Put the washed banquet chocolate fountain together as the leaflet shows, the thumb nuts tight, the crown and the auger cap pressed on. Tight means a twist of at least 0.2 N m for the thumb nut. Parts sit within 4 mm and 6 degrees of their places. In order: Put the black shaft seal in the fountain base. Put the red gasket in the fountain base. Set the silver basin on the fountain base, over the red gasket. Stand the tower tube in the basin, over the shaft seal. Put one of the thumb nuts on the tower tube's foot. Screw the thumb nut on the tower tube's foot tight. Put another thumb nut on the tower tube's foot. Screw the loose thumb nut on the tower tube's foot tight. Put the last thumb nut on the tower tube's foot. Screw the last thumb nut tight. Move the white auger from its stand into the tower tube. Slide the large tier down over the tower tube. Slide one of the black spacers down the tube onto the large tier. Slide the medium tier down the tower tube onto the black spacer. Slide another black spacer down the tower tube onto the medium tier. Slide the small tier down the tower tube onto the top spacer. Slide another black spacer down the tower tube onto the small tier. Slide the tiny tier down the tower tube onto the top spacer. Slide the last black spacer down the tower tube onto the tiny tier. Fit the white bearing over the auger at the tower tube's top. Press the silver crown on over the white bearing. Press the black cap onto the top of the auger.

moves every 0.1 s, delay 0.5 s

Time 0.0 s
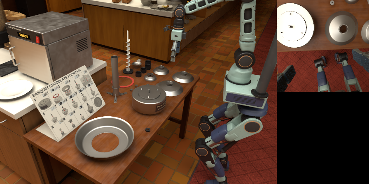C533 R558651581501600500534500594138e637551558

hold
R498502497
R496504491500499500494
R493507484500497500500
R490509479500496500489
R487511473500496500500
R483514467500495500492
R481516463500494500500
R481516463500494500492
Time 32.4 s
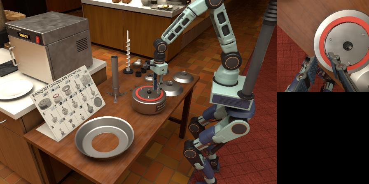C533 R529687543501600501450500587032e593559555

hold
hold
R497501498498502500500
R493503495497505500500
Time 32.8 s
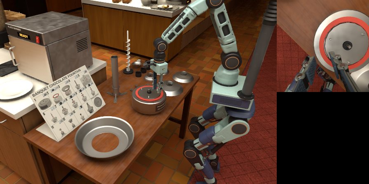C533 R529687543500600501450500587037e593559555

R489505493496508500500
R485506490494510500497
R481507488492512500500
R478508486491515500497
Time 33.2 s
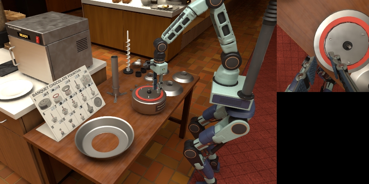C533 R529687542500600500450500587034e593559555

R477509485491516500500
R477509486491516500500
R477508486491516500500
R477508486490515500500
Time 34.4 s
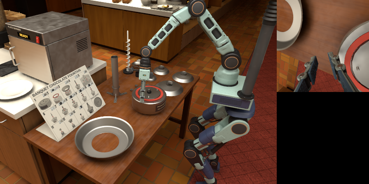C533 R503697526491594468508533594027e573574562

R481512487493512501500
R482513488494511502496
R485514488495509502500
R488515489496506502496
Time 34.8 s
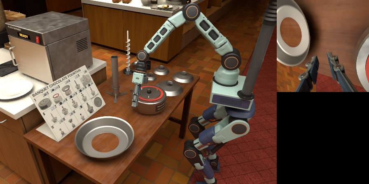C533 R492701520483589458529546584025e567580565

R490514491497505502500
R492511493498504501500
R494508494498502501500
R496506496499501501500
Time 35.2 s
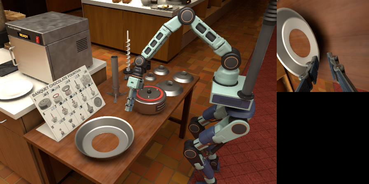C533 R484706515474584453543554573022e562587567

R498503499
hold
hold
hold
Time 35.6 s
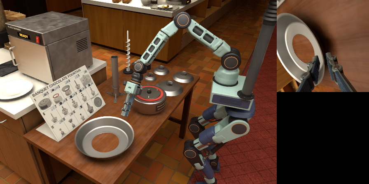C533 R480712511469582452546557567020e559593569

R499503498501500499500
R497505496503500498500
R495509493504500498500
R494511492503501498500
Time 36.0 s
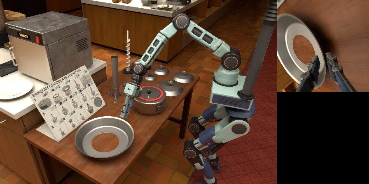C533 R479713510468581451546558567020e558594569

R494514493502501498500
R495515492
R495514493
R495512494
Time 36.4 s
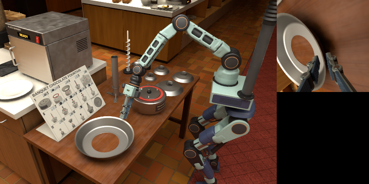C533 R478715508470584454548555569020e556594563

R496510494
R498508495
R499505498
R499503499
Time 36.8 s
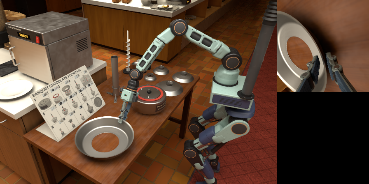C533 R475721505471585456549553569020e553599558

hold
hold
hold
R500500500500500500480
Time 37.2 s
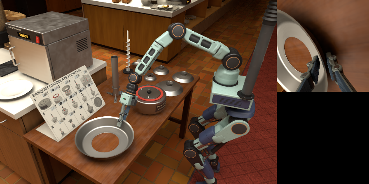C533 R474725503471585456549553569020e551603557

hold
hold
hold
hold
R499500501500500500500
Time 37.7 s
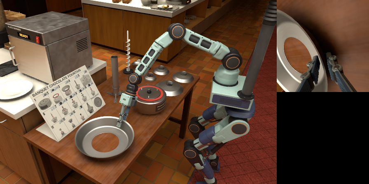C533 R474725503471585456549553569020e551603557

hold
hold
hold
R500500500
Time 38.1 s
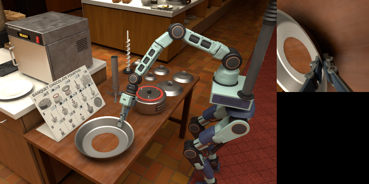C533 R474725503471585456549553570006e551603557

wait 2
R500497500
R500494500
R500490500
R500488500
R500486499
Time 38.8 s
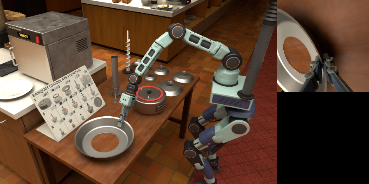C533 R474725503471585456548553570006e551603557

R499486500
R499485500497500502500
R500486499
R500488500497500503500
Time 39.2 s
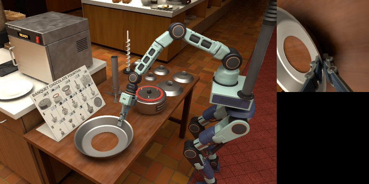C533 R474723503472586457549551570006e552600554

R500492499
R499495500497500502500
hold
R500498500497500502500
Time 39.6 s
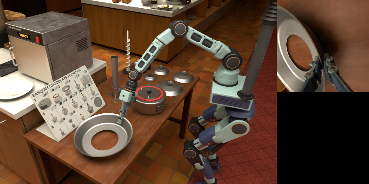C533 R474718503472586457549551570008e554596554

hold
R500498500
hold
hold
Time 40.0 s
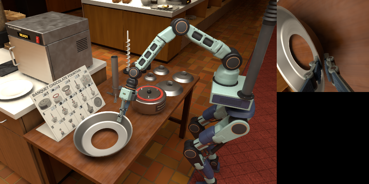C533 R474715503471585456549552570009e555596555

hold
R500497500
R501495500497500502500
R501492501496500503500
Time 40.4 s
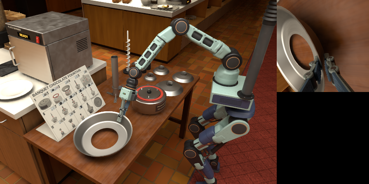C533 R474715503471585456549553570009e555596555

R501491501496500503500
R501490502496500503500
R501489501496500504500
R501486502495500504500
R502485502494500504500
R502485503495499504500
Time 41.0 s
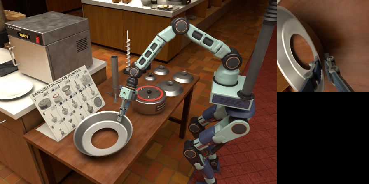C533 R474714503470584455548554569010e556594557

R502485504495500504500
R503484504495500503500
R504483505496500503500
R505483506
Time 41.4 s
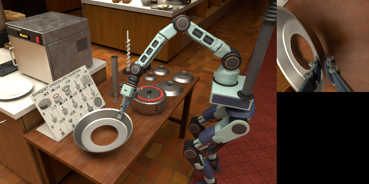C533 R475709504467581452546558567010e558592563

R505483507497500502500
R506483509
R507483509497500502500
R507482509
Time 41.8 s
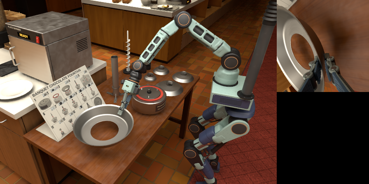C533 R476703506465578449544562565010e561589568

R507482510
R507483511
R507484510
R508486511
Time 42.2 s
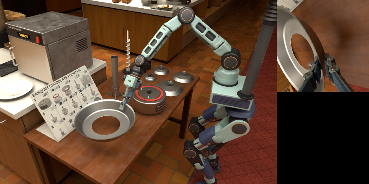C533 R478696509464578448544563564011e566584571

R510487513
R511489515
R512491516
R513494517
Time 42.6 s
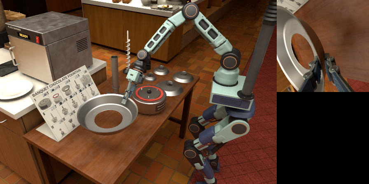C533 R482689514464577448544563564011e572578573

R513495518
R514497519
R515498520
R515499520
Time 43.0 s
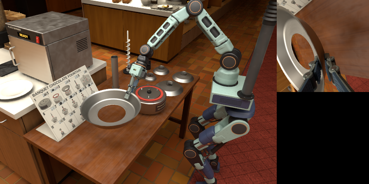C533 R486684520464577448544563564011e578574577

R515499519
R515499519
R516499519
R516498519
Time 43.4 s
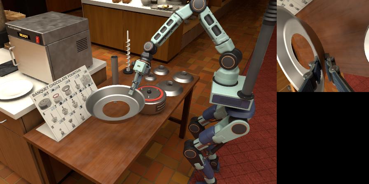C533 R492683528464577448544563564011e583572582

R516498520
R515498520e513496506
R514498520e512496505
R515498520e514498510
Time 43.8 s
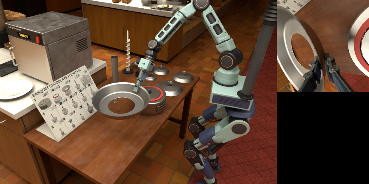C533 R499684536464577448544563564011e589570587

R515499521e515500513
R515499519e514501513
R515499519e514500512
R515498520e515500512
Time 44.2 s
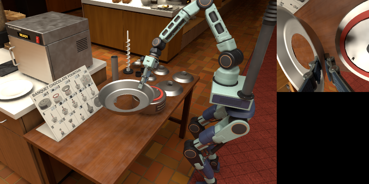C533 R506683545464577448544564564011e595568588

R515499520e515501512
R515499520e514501511
R516499519e514501510
R515498520e514501509
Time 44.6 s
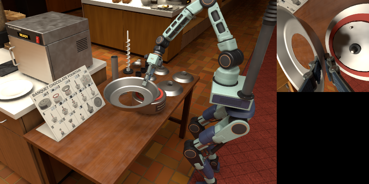C533 R513683554464577448544563564011e601567591

R515498519e514501509
R515498520e514501509
R515499520e513501509
R514499520e512501508
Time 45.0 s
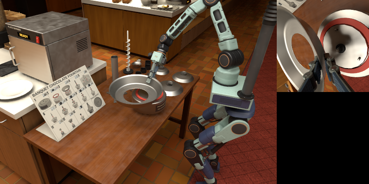C533 R519683562464577448544563564011e606566593

R514499518e512502508
R514499518e512502508
R513500516e510502508
R511501515e509503509
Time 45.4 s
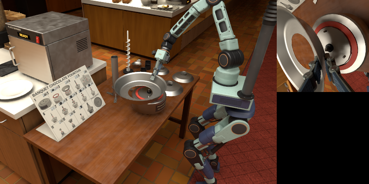C533 R526683571464577448544563564011e611565595

R510501514e509504509
R509501513e508504508
R508501512e507504508
R507502510e506504508
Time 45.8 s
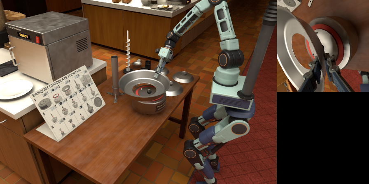C533 R532684579464577448544563564011e615565597

R506502508e506504508
R505501507e506503508
R505500506e505503507
R504500504e504503506
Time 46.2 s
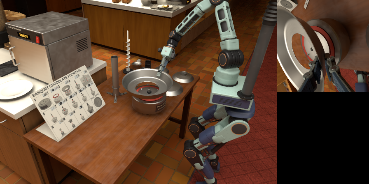C533 R537685585464577448544563564011e617566598

R502500503e504503506
Re504503505
Re503502504
Re503502504
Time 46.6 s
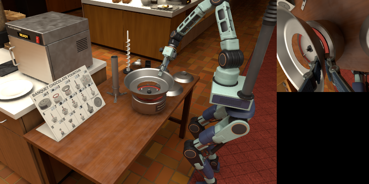C533 R539686588464577448544563564011e618567600

Re503502505
Re504502505
hold
hold
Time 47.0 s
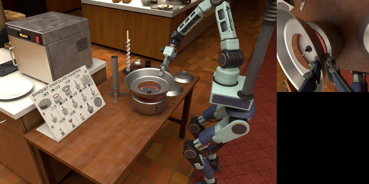C533 R540686589464577448544563564011e618567600

R501500500497500502500
R501502500497500503500
R501505501496500503500e503507511
R500506500e502508512
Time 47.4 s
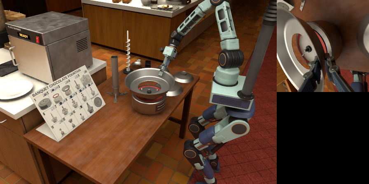C533 R540686589464578448544563564011e618567600

R500507500496500503500e503509513
R501506500e504509513
R501506500496500502500e504510513
R500507500e503510512
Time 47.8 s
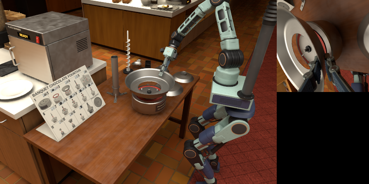C533 R540688589463576447543565563011e618568602

R500507500497500502500e503509511
R500506500e503507510
R501506500e502507510
R500507500e502508510
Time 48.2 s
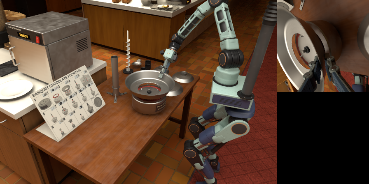C533 R540691589462575446542566562011e618571606

R500505500e503508509
R500503501e503506507
Re504504505
Re504503505
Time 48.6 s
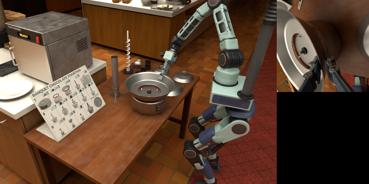C533 R540695589462574445542567561011e618574609

Re504502504
Re504502505
Re504503505
Re504503504
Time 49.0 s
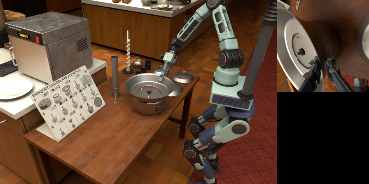C533 R540697590462574445542567561011e617576610

Re504503504
Re505503504
Re505503505
Re504502505
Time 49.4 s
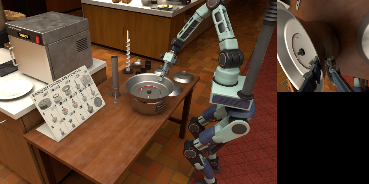C533 R540697590462574445542567561011e617575610

Re504502505
Re504503504
R500500499e504504505
Re504504505
Re504503505
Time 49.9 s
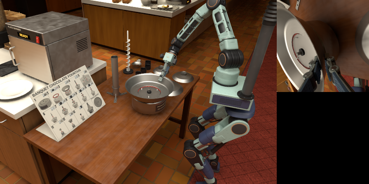C533 R540697590462574445542567561011e617575610

Re504503505
Re504503505
R500499500e504503505
Re504503504
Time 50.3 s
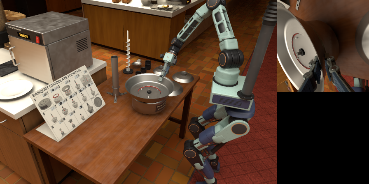C533 R540698589462574445542567561011e617576610

Re504503504
Re504503504
R501499500e504503505
R501500500e504504506
R500500500e504504506
R500500500e504504506
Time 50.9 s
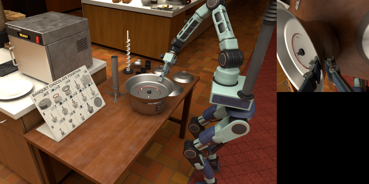C533 R540698589462574445542567561011e617576610

R500500500e504504505
R500501499e504504505
Re503504506
R500501500e503504505
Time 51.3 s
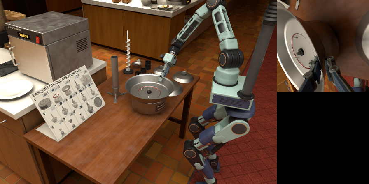C533 R540698589462574445542567561011e617576611

Re503503504
Re503503504
Re503502504
Re504502504
